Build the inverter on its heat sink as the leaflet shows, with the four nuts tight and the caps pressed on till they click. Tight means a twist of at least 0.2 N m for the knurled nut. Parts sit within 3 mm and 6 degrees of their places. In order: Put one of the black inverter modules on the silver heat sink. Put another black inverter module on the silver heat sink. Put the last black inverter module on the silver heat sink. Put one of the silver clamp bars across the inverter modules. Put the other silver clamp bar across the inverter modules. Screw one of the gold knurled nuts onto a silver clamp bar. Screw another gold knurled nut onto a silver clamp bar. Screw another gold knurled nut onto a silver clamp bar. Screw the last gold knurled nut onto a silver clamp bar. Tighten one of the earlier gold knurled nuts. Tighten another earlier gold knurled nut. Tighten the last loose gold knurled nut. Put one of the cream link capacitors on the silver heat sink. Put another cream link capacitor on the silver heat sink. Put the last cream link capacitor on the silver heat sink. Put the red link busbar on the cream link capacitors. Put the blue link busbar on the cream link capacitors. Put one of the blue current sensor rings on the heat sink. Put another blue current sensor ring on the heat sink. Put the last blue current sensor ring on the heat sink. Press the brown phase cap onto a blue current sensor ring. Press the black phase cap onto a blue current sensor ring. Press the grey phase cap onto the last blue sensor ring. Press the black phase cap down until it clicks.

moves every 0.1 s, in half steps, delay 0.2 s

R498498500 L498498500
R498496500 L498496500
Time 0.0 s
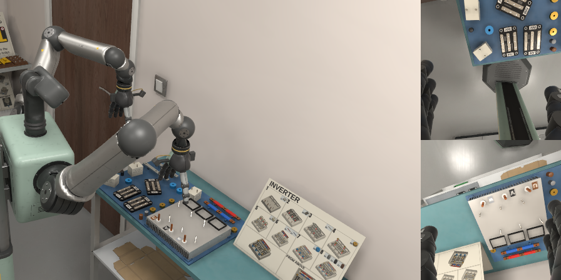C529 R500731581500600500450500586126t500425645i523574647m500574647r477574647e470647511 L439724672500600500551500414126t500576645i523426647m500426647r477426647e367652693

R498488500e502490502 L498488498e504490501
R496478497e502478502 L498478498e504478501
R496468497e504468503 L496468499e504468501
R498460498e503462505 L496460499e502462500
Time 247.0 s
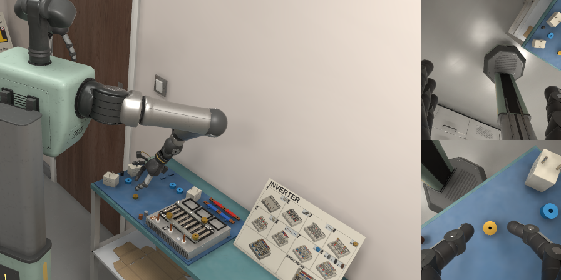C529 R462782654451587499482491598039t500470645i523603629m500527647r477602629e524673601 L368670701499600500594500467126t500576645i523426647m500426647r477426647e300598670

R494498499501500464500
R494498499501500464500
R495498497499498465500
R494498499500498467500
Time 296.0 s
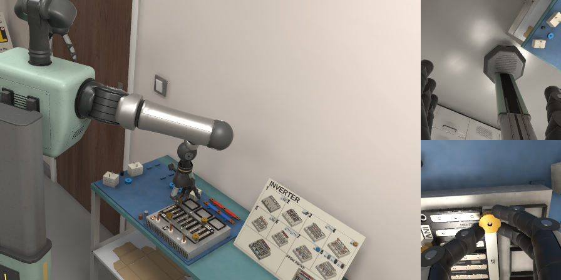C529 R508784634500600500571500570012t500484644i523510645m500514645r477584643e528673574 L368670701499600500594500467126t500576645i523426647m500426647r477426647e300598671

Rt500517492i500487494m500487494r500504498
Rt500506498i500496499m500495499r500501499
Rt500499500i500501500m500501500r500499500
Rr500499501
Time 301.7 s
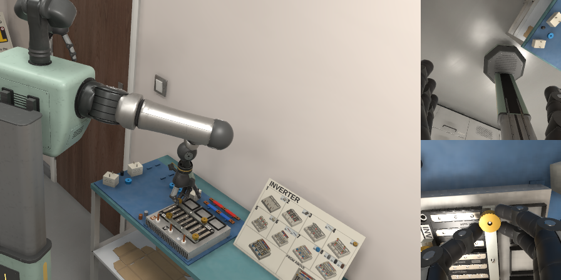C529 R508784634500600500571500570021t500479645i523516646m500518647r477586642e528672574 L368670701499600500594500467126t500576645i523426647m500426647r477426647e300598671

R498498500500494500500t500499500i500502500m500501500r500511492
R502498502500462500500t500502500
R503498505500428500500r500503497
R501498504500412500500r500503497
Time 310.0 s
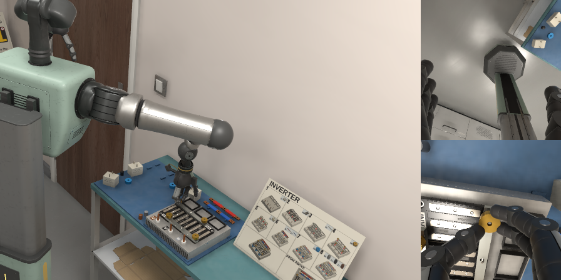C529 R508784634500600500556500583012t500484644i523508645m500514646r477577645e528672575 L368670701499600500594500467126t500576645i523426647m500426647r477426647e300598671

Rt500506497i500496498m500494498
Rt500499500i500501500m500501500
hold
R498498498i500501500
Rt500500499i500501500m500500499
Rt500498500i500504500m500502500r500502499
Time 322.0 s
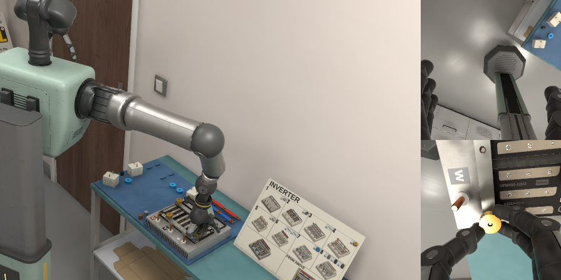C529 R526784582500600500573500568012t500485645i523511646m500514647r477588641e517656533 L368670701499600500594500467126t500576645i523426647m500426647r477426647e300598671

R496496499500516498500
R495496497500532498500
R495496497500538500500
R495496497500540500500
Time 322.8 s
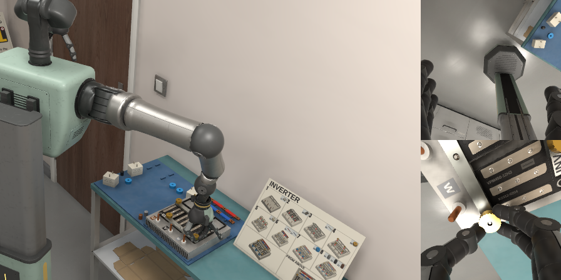C529 R526784581500600500594500533010t500485644i523511646m500513646r477587641e516656532 L368670701499600500594500467126t500576645i523426647m500426647r477426647e300598671

R496496501
hold
Rt500519492i500485494m500485494
Rt500506497i500495498m500495498
Rt500499500i500501500m500501500
hold
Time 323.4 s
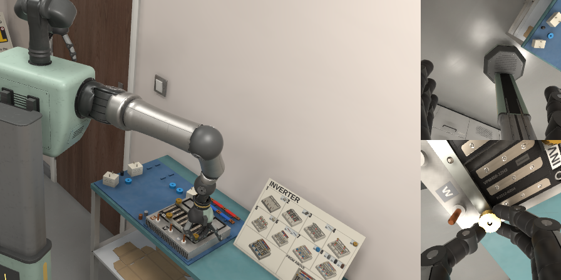C529 R525784581500600500595500530012t500484645i523513647m500514647r477587641e516657532 L368670701499600500594500467126t500576645i523426647m500426647r477426647e300598671

hold
Rt500500499i500500499m500500499
Rt500498499i500502499m500502499
Rt500493500i500508500m500506500r500505497
Rt500492500i500509500m500507500r500508494
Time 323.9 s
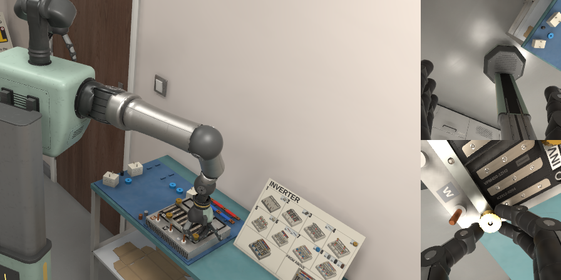C529 R525784581500600500595500530016t500482645i523514646m500516647r477587641e516657532 L368670701499600500594500467126t500576645i523426647m500426647r477426647e300598671

Ri500506500m500505500r500511492
R498498498500494500500t500498500i500502500m500502500r500511492
R500500498500462500500t500501500r500508493
R504500501500426500500m500499500
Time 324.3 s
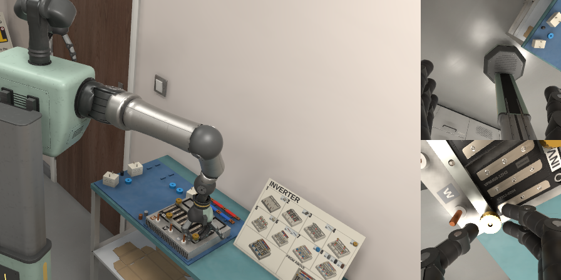C529 R525784582500600500595500532029t500475645i523522646m500522647r477598634e516657532 L368670701499600500594500467126t500576645i523426647m500426647r477426647e300598671

R503498505500410500500r500504496
R503496507500410500500r500504496
R501498506500410500500r500504496
R499498504500414502500t500501500i500499500m500499500e503504505
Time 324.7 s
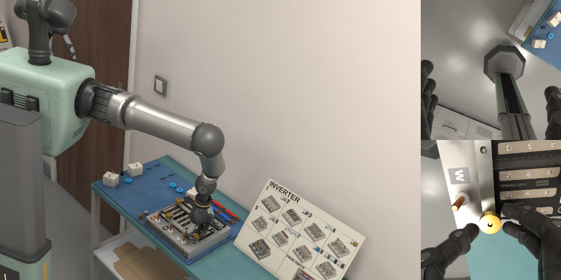C529 R526784583500600500559500581027t500477645i523522646m500522647r477599633e517656534 L368670701499600500594500467126t500576645i523426647m500426647r477426647e300598671

R500498502500448500500t500504500i500496500m500495500
R498498500500482500500i500496500
Rt500504500i500496500m500495500
Rt500504500i500496500m500495500
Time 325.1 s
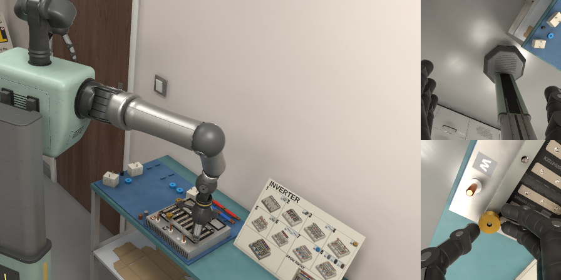C529 R527784583500600500521500598021t500479645i523519646m500518647r477598633e517656535 L368670701499600500594500467126t500576645i523426647m500426647r477426647e300598671

Rt500504500i500496500m500498500
R498498500500504500500t500499500i500496500m500500499
R496498497500518500500i500496500m500500499
R496498497500532498500i500496500
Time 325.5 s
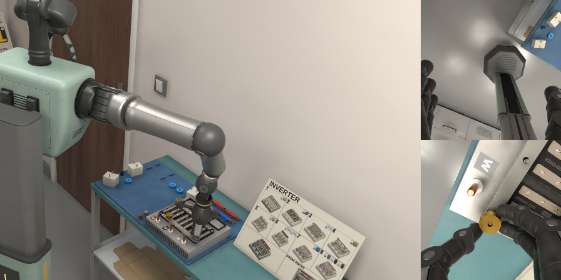C529 R527784583500600500522501598018t500481645i523515646m500517647r477598633e517656535 L368670701499600500594500467126t500576645i523426647m500426647r477426647e300598671

R497498495500538498500i500496500
R497498495500540500500i500498500m500501500
R497498495500540500500t500509497i500495497m500494498r500503497
R497498495500540498500t500515494i500490495m500489496r500499500
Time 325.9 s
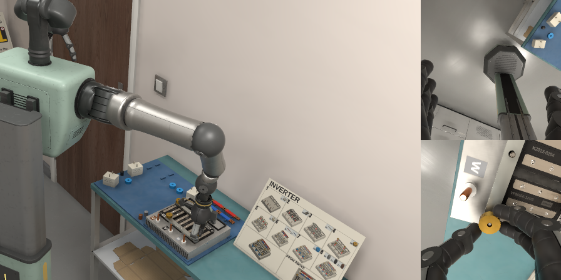C529 R526784583500600500547500588020t500480645i523511647m500517646r477598633e517656534 L368670701499600500594500467126t500576645i523426647m500426647r477426647e300598671

R497498495500540498500t500512496i500492497m500491497r500496503
R497496495500538500500t500513496i500491497m500490497r500496503
R497496495500524500500t500515494i500490496m500488496r500497502
Rt500516493i500489495m500486495r500498501
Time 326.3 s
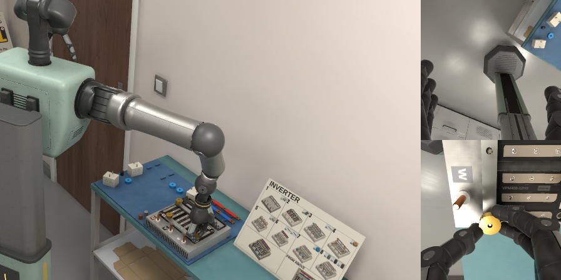C529 R526784582500600500571500570015t500483644i523509646m500516646r477591638e517656534 L368670701499600500594500467126t500576645i523426647m500426647r477426647e300598671

Rt500518492i500487494m500484494
Rt500520490i500485493m500482493
R498498498500502500500t500522489i500483492m500481492r500503498
R498498498500516500500
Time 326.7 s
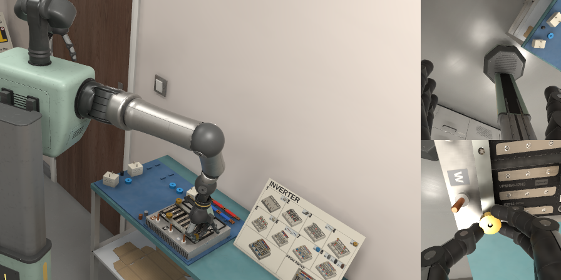C529 R526784582500600500573500568014t500484644i523509646m500515646r477585643e517656534 L368670701499600500594500467126t500576645i523426647m500426647r477426647e300598671

R497496495500532500500
R497496495500538500500i500484492e496508491
R495498495500538500500
R495496495500540498500
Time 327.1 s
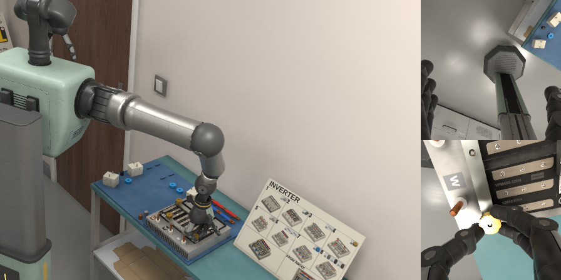C529 R526784582500600500585500553013t500484644i523508645m500515646r477585642e516656533 L368670701499600500594500467126t500576645i523426647m500426647r477426647e300598671

R495496495500536498500
R496496497500524500500
hold
hold
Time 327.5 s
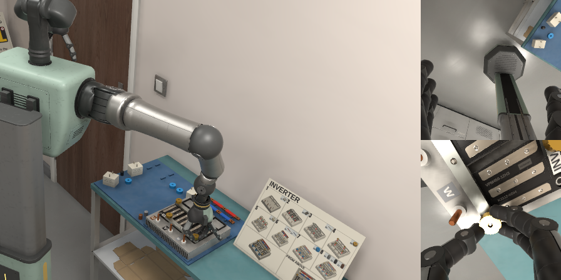C529 R525784582500600500595500531013t500484644i523508645m500515646r477586642e516657532 L368670701499600500594500467126t500576645i523426647m500426647r477426647e300598671

Rt500516493i500489495m500485494r500502498
Rt500506498i500496498m500495498r500501499
Rt500499500i500501500m500501500r500501500
hold
R499498496i500501500
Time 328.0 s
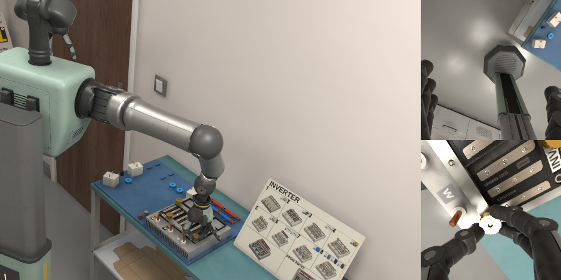C529 R525784582500600500595500531015t500483644i523508645m500516646r477583644e516657532 L368670701499600500594500467126t500576645i523426647m500426647r477426647e300598671

Rt500500499m500500499
Rt500497500i500504500m500502500r500502499
Rt500494500i500509500m500505500r500507495
Rt500493500i500514500r500510493
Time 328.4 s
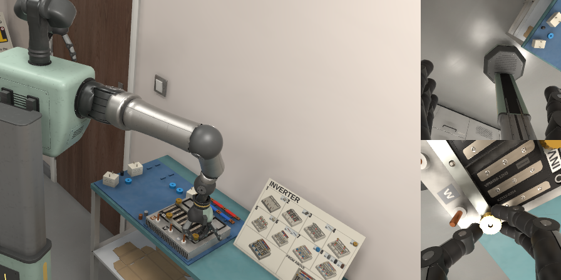C529 R525784582500600500595500530019t500481644i523510646m500518646r477586642e516657532 L368670701499600500594500467126t500576645i523426647m500426647r477426647e300598671

Rt500496501i500513501r500506496
R498498502500494500500t500499501i500506501m500500501r500511491
R499498504500460500500t500501501i500500501r500508494
R503498505500426500500m500499500r500506495
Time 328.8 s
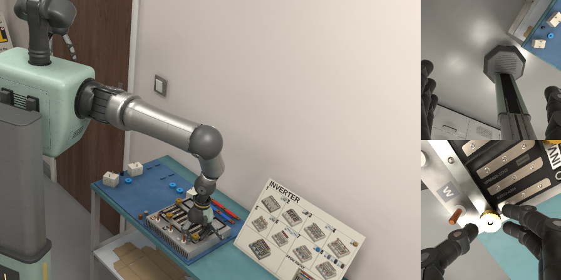C529 R525784581500600500595500532029t500476645i523524646m500522646r477595636e516657532 L368670701499600500594500467126t500576645i523426647m500426647r477426647e300598671

R503498505500412500500r500505496
R501498504500408500500
R501498504500408500500e503500505
R501498504500414500500t500502500i500498500m500499500
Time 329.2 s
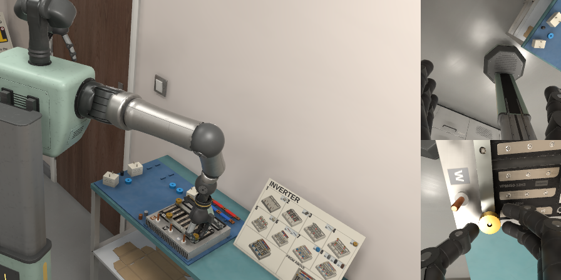C529 R526784583500600500559500581027t500477645i523522647m500521646r477602630e517656534 L368670701499600500594500467126t500576645i523426647m500426647r477426647e300598671

R499498504500448500500t500506500i500494500m500495500
hold
Rt500505500i500494500m500495500
Rt500501500i500494500m500495500
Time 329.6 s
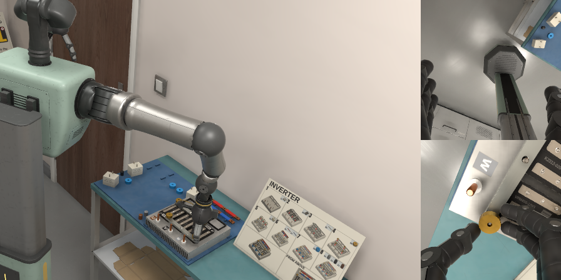C529 R527784584500600500521500598019t500480645i523518647m500518646r477602629e517656535 L368670701499600500594500467126t500576645i523426647m500426647r477426647e300598671

Ri500494500m500495500
R496498499500502500500i500494500m500501500
R496498497500516500500t500502499i500499499m500499499
R497498495500532500500t500512496i500493497m500492497r500499501
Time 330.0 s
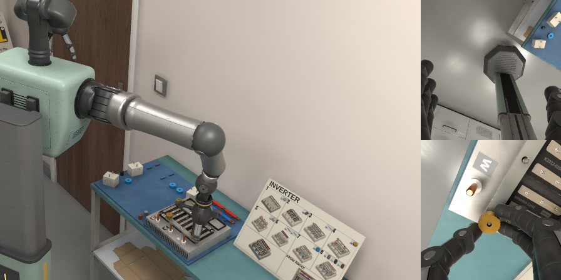C529 R527784584500600500522500598017t500481646i523512647m500515647r477602629e517656535 L368670701499600500594500467126t500576645i523426647m500426647r477426647e300598671

R497498495500540500500t500519492i500488494m500485494r500495504
R495498495500542500500t500519492i500486494m500484494r500492507
R495496497500540500500t500519492i500486494m500484494
R495496497500540500500t500521490i500484493m500483493r500494505
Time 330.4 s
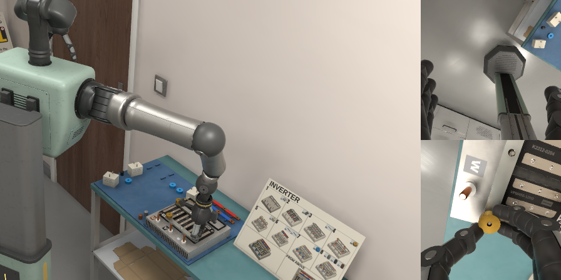C529 R527785583500600500547500588012t500484645i523511646m500514646r477598633e517656534 L368670701499600500594501467126t500576645i523426647m500426647r477426647e300598671

R495496497500540498500t500523489i500483492m500480492r500494505
R495496497500538498500t500524488i500483492m500479491e496508491
R496496497500524500500r500496502
Rm500478490r500497502
